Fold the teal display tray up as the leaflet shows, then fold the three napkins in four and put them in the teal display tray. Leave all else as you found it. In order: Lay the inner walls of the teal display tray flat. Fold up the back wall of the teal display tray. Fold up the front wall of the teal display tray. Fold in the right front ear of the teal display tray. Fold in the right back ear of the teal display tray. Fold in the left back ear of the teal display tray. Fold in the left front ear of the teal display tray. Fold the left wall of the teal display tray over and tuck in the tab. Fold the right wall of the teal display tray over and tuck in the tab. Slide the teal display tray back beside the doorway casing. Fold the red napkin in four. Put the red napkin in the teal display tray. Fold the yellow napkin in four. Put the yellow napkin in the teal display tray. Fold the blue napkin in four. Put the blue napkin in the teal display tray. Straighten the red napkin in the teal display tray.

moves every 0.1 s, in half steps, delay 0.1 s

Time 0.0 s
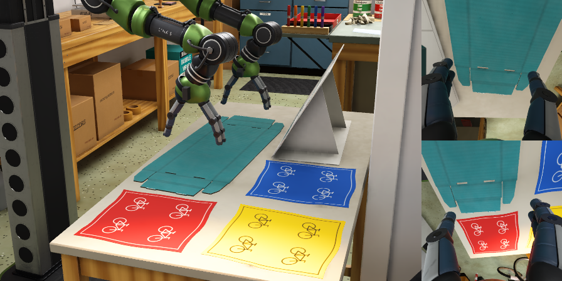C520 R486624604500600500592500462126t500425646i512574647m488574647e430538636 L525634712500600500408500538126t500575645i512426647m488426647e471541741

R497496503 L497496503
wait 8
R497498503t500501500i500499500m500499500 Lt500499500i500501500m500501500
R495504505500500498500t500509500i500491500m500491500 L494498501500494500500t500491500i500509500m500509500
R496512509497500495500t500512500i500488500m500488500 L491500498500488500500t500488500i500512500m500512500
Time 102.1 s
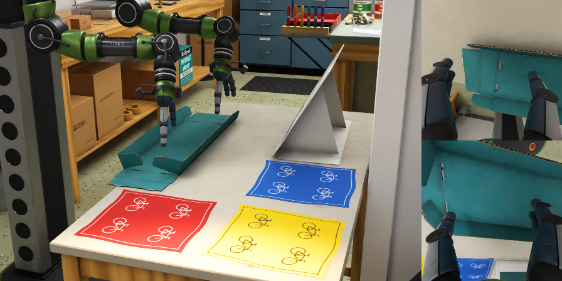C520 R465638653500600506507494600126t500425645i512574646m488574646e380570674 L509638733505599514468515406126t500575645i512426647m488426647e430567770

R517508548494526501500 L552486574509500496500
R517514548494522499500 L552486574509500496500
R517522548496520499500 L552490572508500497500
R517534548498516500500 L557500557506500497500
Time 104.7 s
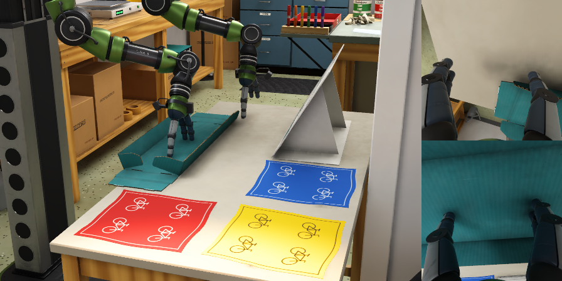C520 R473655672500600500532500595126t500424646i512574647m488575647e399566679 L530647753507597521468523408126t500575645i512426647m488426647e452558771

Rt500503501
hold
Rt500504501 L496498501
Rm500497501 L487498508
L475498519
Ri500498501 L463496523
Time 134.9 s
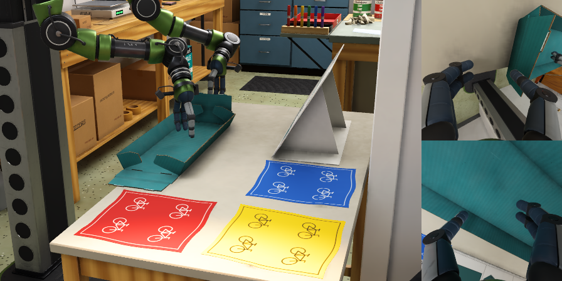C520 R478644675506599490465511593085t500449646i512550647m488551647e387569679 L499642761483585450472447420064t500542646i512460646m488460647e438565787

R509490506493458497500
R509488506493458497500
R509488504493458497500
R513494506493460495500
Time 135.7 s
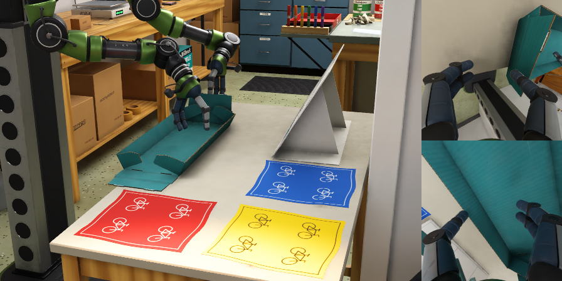C520 R485642678516598487424521561085t500449646i512550647m488551647e380570677 L499642761483585450472447420064t500542646i512460646m488460647e438565787

R525502502497460492500
R525502502494460491500
R523506502496460491500
R517520503497468492500
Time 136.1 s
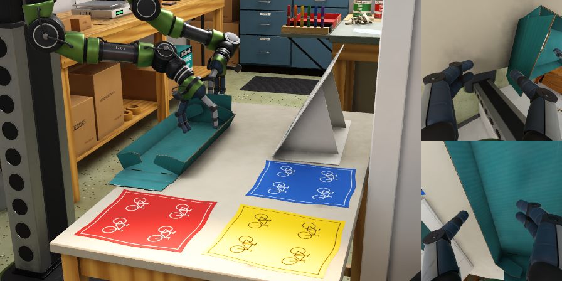C520 R489642678522597489413525543085t500449646i512550647m488551647e379570677 L499642761483585450472447420064t500542646i512460646m488460647e438565787

R510536500499478496500
R506540499500488498500
R502534500
R500526500
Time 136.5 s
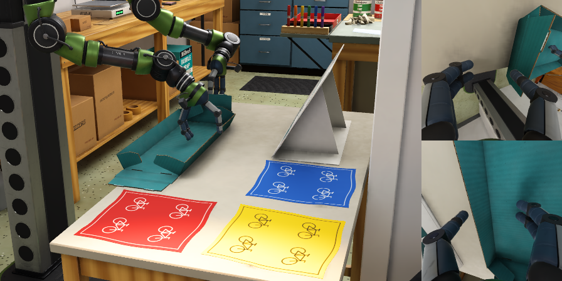C520 R491648679526596491409527531085t500449646i512550647m488551647e380570677 L499642761483585450472447420064t500542646i512460646m488460647e438565787

R498522500
R498516500
R496514499
hold
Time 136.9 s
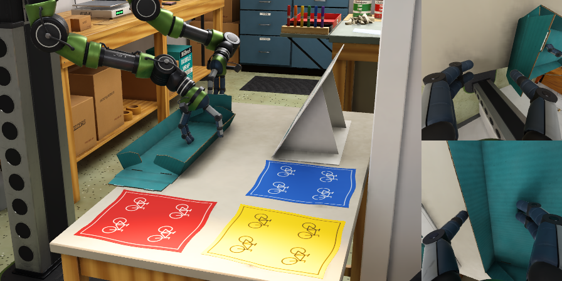C520 R491651679525596491409527531084t500449646i512550646m488550646e382570677 L499642761483585450472447420064t500542646i512460646m488460647e438565787

R497514496
Ri500502501
hold
Rm500502501
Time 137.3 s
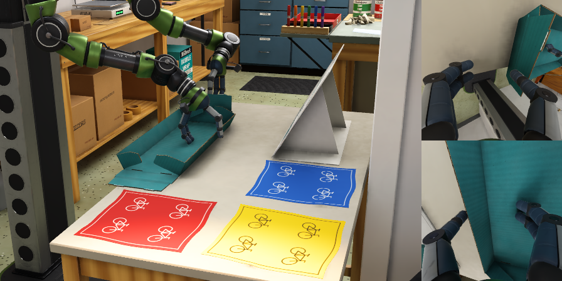C520 R491651679524597492408526531084t500449646i512549646m488550646e382570677 L499642761483585450472447420064t500542646i512460646m488460647e439564787

Ri500502501
Rm500502502
Rt500509500
Rt500526500
Rt500526500i500502501
Rt500525498
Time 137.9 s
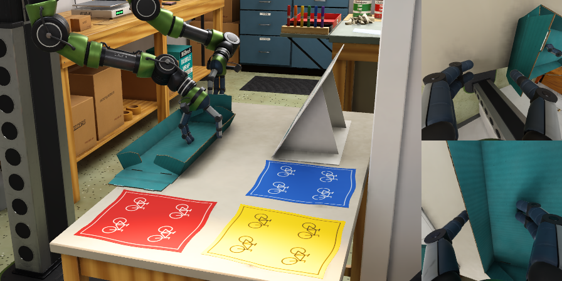C520 R492651679524597492408525531072t500462647i512550646m488550646e383570677 L499642761483585450472447420064t500542646i512460646m488460647e439565787

Rt500526495
Rt500526493
Rt500525492
Rt500519493
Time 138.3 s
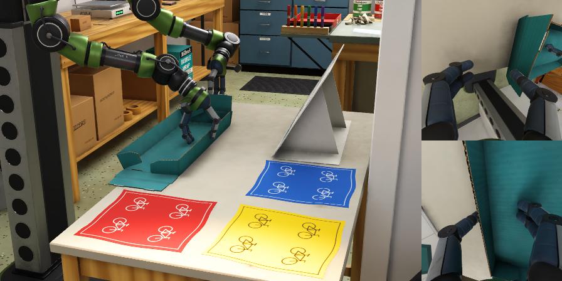C520 R492651679524597492408525530054t500481645i512552647m488552647e383570677 L499642761483585450472447420064t500542646i512460646m488460647e439565787

R488516500
hold
hold
hold
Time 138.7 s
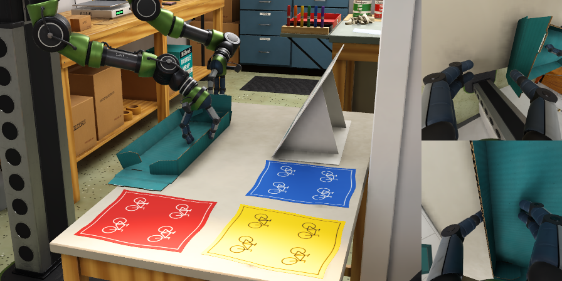C520 R493651679524597492408525530053t500485644i512555646m488555646e383570677 L499642761483585450472447420064t500542646i512460646m488460647e438565787

hold
Rt500490500i500500501m500500501
Rt500483500i500500501m500500501
Rt500484499i500501500m500501500
Rt500484498i500502500m500502500
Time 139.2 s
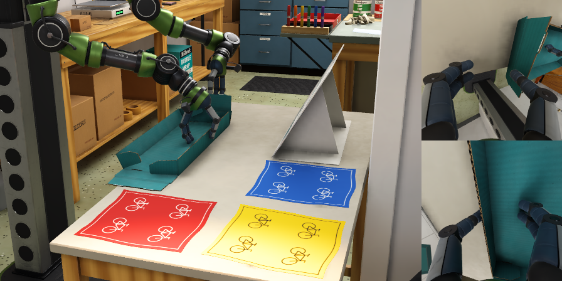C520 R492651679524597492408525531062t500474645i512552647m488553647e383570677 L499642761483585450472447420064t500542646i512460646m488460647e438565787

Rt500494499
Rt500504500
hold
hold
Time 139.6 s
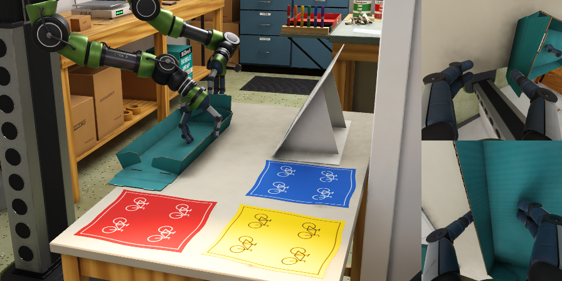C520 R492651679524597492408525531069t500466643i512552646m488552646e383570677 L499642761483585450472447420064t500542646i512460646m488460647e439565787

Rt500515501
Rt500516501
Rt500516501
Rt500517499
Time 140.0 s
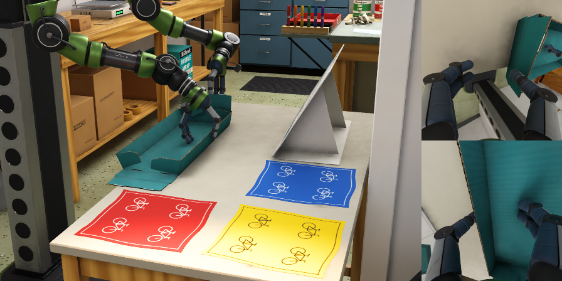C520 R492651679524597492408525531059t500477646i512553646m488553646e383570677 L499642761483585450472447420064t500542646i512460646m488460647e438565787

Rt500514497
Rt500510494
hold
hold
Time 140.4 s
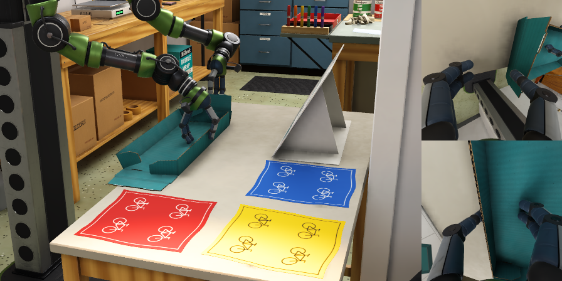C520 R492651679524597492408526531054t500484646i512554646m488554646e383570677 L499642761483585450472447420064t500542646i512460646m488460647e438565787

L499502484
L499506470
L495502462
L491494463
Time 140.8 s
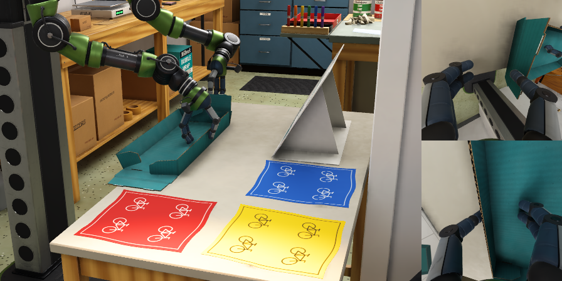C520 R492651679523597492408525531054t500483644i512554646m488554646e383570677 L499643758483585450472447420064t500542646i512460646m488460647e438565785

L490486467
L488484468
L488484468502500500500
L486484466
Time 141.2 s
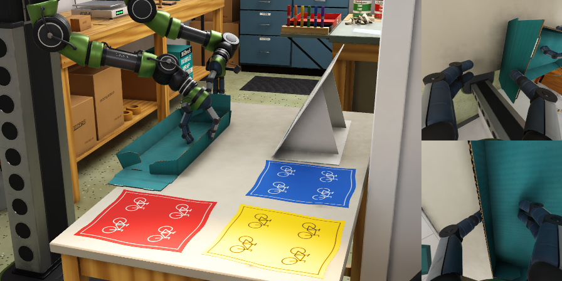C520 R492651679523597492408525531054t500483644i512554646m488554646e383570677 L498641753483585450472447420064t500541646i512460646m488460647e435566784

L485486464504500499500
L485488462504500499500
L485492462506500497500
L486494466
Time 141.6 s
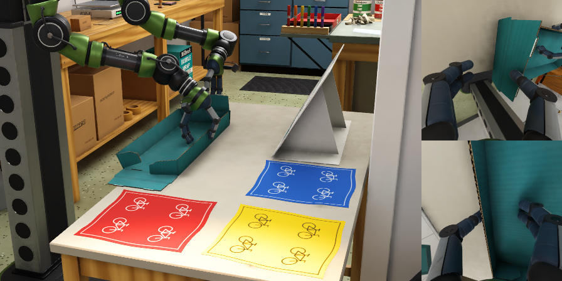C520 R492651679523597492408525531054t500483644i512554646m488554646e383570677 L495639746483586453472450418063t500541646i512460646m488460647e429568781

L486496470506500497500
L487500474
L490504477506500499500
L490508479506500499500
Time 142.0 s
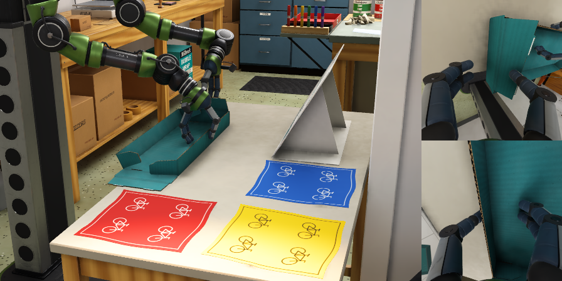C520 R492651679523597492408525531054t500483644i512554646m488554646e383570677 L494638742484588455471452417062t500540645i512460646m488460647e426569780

L490510479506500497500
L491512481506500497500t500503500
L493514481506500497500
L495514485t500504500
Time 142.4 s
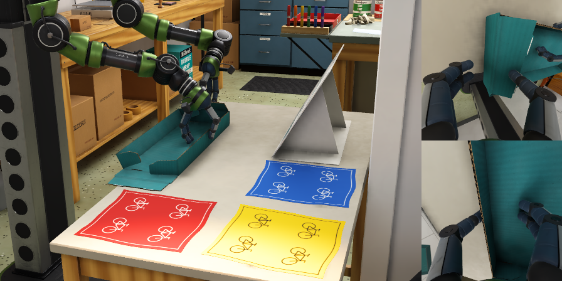C520 R492651679523597492408525531054t500483644i512554646m488554646e383570677 L492640739485589458471455415061t500539645i512460646m488460647e425569779

L496510489504500499500t500505500
hold
hold
hold
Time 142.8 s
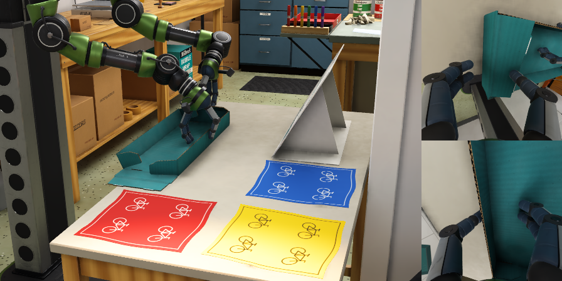C520 R492651679523597492408525531054t500483644i512554646m488554646e383570677 L492642737486590460471457415063t500541645i512460646m488460647e424569778

L497508496t500503501
L497512494
L497516492502500498500t500503501
L497514492504500497500
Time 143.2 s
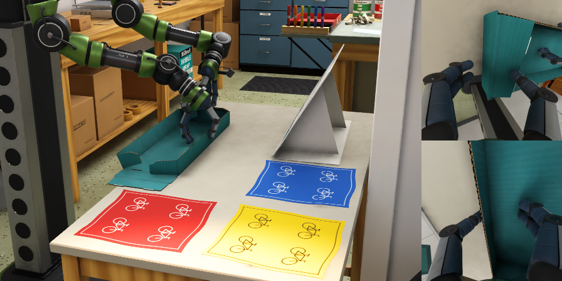C520 R492651679523597492408525531054t500483644i512554646m488554646e383570677 L492642737486590460471457415064t500542645i512460646m488460647e424569778

L497514492506500497500
L495514495508500499500
L495512497t500501500
L498508498504500499500
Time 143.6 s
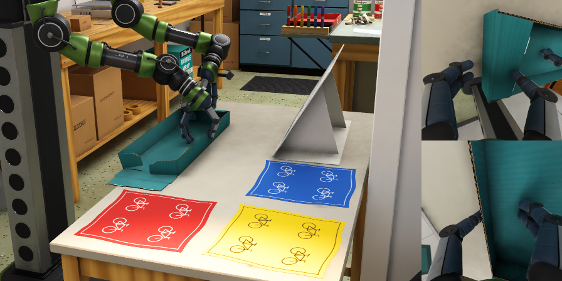C520 R492651679523597492408525531054t500483644i512554646m488554646e383570677 L492644736487591461470459414065t500543646i512460646m488460647e424569778

hold
Lt500499500
hold
Li500509500m500509500
Li500514501m500514501
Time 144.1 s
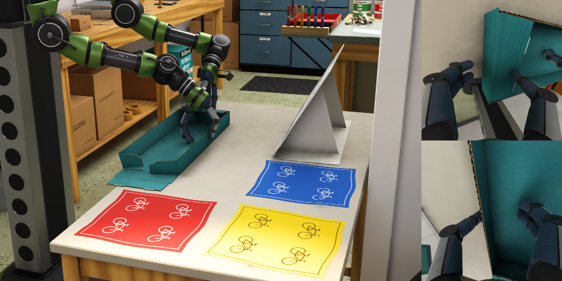C520 R492651679523597492408525531054t500483644i512554646m488554646e383570677 L492645735487592462470460413064t500543645i512462647m488462647e424569778

Li500514501m500514501
Li500514500m500514500
Li500514499m500514499
hold
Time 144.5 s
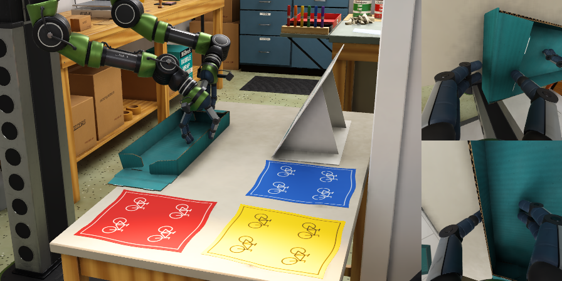C520 R492651679523597492408525531054t500483644i512554646m488554646e383570677 L492645735487592462470460413047t500543645i512479647m488479647e424569778

hold
hold
hold
hold
L498506498
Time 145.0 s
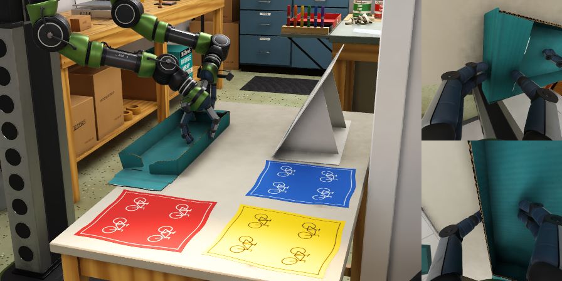C520 R492651679523597492408525531054t500483644i512554646m488554646e383570677 L492645735487592462470460413041t500543645i512485646m488485646e424569778

L498508498
L497512496504500499500
L499516496506500497500
L499518494
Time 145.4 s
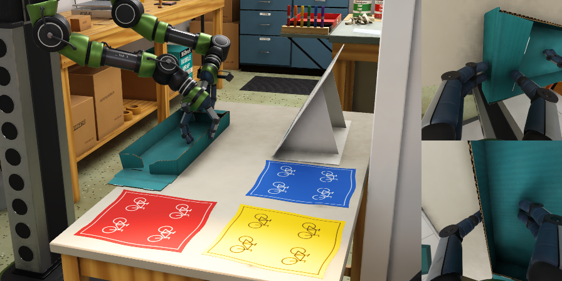C520 R492651679523597492408525531054t500483644i512554646m488554646e383570677 L491646735487592463470460413040t500543645i512485646m488485646e425569778

L499518494506500497500
L497516496506500499500
L497514496
hold
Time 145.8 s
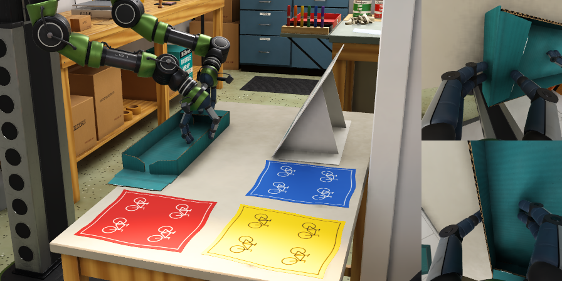C520 R492651679524597492408525531054t500483644i512554646m488554646e383570677 L491648735488593464469462413040t500542645i512485646m488485646e425569777

hold
L498510498
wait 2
Lt500485500
Lt500484500
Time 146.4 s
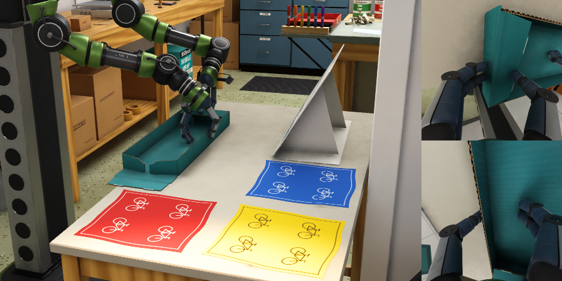C520 R492651679524597492408525531054t500483644i512554646m488554646e383570677 L491648735488593464469462413040t500542645i512485646m488485646e425569777

Lt500485500
Lm500501500
Li500503501m500503500
Li500505500m500505499
Li500506500m500506499
Li500507498m500507498
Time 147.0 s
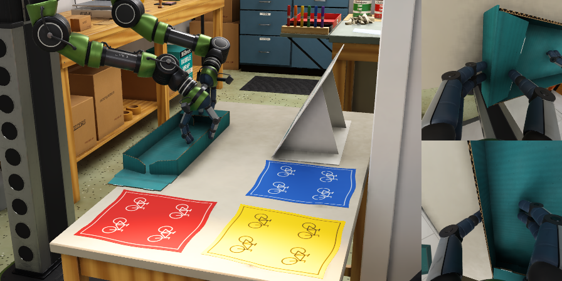C520 R492651679524597492408525531054t500483644i512554646m488554646e383570677 L491648734488593464469462413037t500539646i512485648m488485647e425569777

Lm500507498
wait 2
L498512500508500497500
L498514500511500496500
L498516498515498495500
L498518498515498495500i500500499m500500499
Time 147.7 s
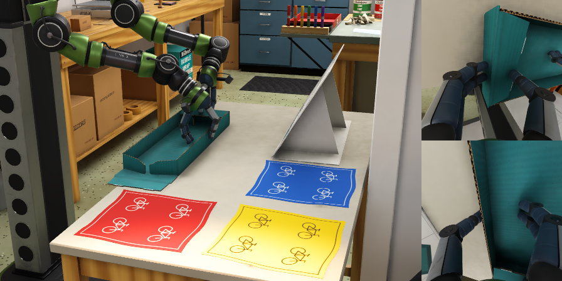C520 R492651679524597492408525531054t500483644i512554646m488554646e383570677 L491648734489594467469465412037t500540646i512486647m488486647e424569777

Li500500498m500499499
Li500500498m500499499
Li500501497
Li500502498m500502499
Li500503500m500503500
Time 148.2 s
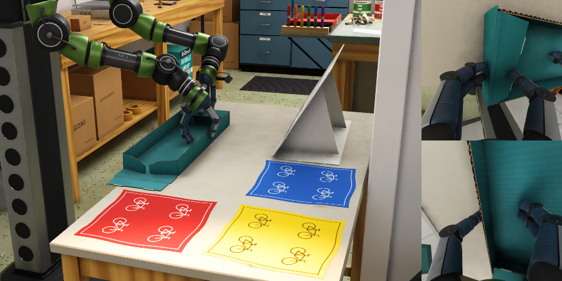C520 R492651679524597492408525531054t500482644i512553646m488554646e383570677 L491647734490594468469467411037t500539646i512485646m488485647e424569777

R493514495
R495506495 L498518502
R501494494 L498514502
R508476490
R514456489t500490501 L498514500
R513438494t500481502
